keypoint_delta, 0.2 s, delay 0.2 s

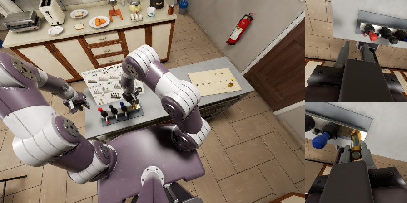R -138 715 376, 0 100 0, 72 0 69, 27. L -414 632 289, 0 100 0, 96 0 28, 33. Base. Camera 1713, 0 89 46, 100 0 0

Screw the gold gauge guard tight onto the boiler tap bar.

R500500500498500511504500488 L500500500 B500500500
